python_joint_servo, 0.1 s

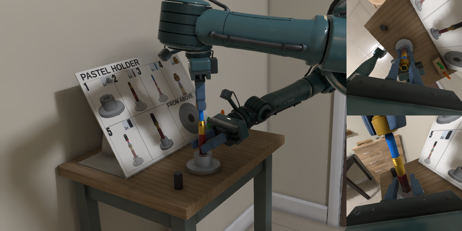R joints 36 39 -71 107 -147 11 14, 454 22 65, 48 84 -26, 87 -50 0, 32. L joints 100 16 -98 91 -80 85 102, 451 15 178, 0 0 -100, 47 -89 0, 25. Torso joints 383. Base. Camera 29 966 484, 44 -84 -31, -89 -45 -6
right.servo_j([0.633, 0.684, -1.231, 1.874, -2.564, 0.187, 0.251])
right.gripper.move(0.032)
left.servo_j([1.750, 0.284, -1.707, 1.591, -1.399, 1.484, 1.772])
left.gripper.move(0.025)
torso.move(0.383)
base.move(0.000, 0.000, 0.000)

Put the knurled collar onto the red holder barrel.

left.servo_j([1.747, 0.284, -1.719, 1.588, -1.400, 1.472, 1.934])
left.gripper.move(0.023)
